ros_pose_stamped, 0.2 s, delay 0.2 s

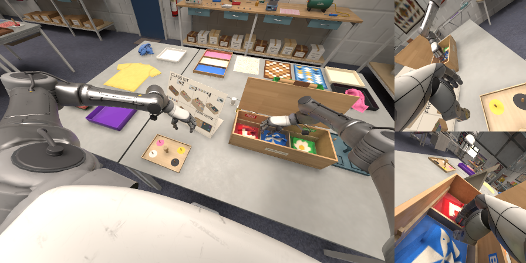R 709 -215 72, 0 12 -99, -3 99 12, 20, tips 16 33 134, 25 69 135, 6 69 135, -12 69 132. L 499 242 164, 0 0 -100, -25 97 0, 65, tips 12 -11 134, 25 -91 135, 7 -91 135, -11 -92 131. Base. Head 20 54. Camera 125 26 741, 54 20 -82, 34 -94 0
right_pose: {position: {x: 0.7087, y: -0.2152, z: 0.0724}, orientation: {x: -0.012, y: 0.998, z: 0.062, w: 0.001}}
right_gripper: {position: 0.0201}
right_thumb: {thumb_x: 0.0156, thumb_y: 0.0327, thumb_z: 0.1342}
right_index: {index_x: 0.0248, index_y: 0.0689, index_z: 0.1353}
right_middle: {middle_x: 0.0064, middle_y: 0.0691, middle_z: 0.1354}
right_ring: {ring_x: -0.0116, ring_y: 0.0689, ring_z: 0.1316}
left_pose: {position: {x: 0.4986, y: 0.2418, z: 0.1642}, orientation: {x: -0.128, y: 0.992, z: 0.000, w: 0.002}}
left_gripper: {position: 0.0646}
left_thumb: {thumb_x: 0.0120, thumb_y: -0.0106, thumb_z: 0.1342}
left_index: {index_x: 0.0248, index_y: -0.0914, index_z: 0.1354}
left_middle: {middle_x: 0.0066, middle_y: -0.0912, middle_z: 0.1354}
left_ring: {ring_x: -0.0114, ring_y: -0.0918, ring_z: 0.1314}
base: {forward: 0.0000, left: 0.0000, turn_left: 0.000}
head: {pan: 0.351, tilt: 0.951}

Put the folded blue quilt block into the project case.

right_pose: {position: {x: 0.7074, y: -0.2174, z: 0.0998}, orientation: {x: -0.012, y: 1.000, z: 0.016, w: -0.001}}
right_gripper: {position: 0.0204}
right_thumb: {thumb_x: 0.0158, thumb_y: 0.0328, thumb_z: 0.1342}
right_middle: {middle_x: 0.0064, middle_y: 0.0690, middle_z: 0.1349}
left_pose: {position: {x: 0.4984, y: 0.2417, z: 0.1643}, orientation: {x: -0.128, y: 0.992, z: 0.000, w: 0.002}}
left_thumb: {thumb_x: 0.0118, thumb_y: -0.0105, thumb_z: 0.1342}
left_index: {index_x: 0.0248, index_y: -0.0912, index_z: 0.1354}
left_middle: {middle_x: 0.0066, middle_y: -0.0914, middle_z: 0.1355}
left_ring: {ring_x: -0.0114, ring_y: -0.0919, ring_z: 0.1314}
base: {forward: 0.0001, left: 0.0000, turn_left: 0.000}
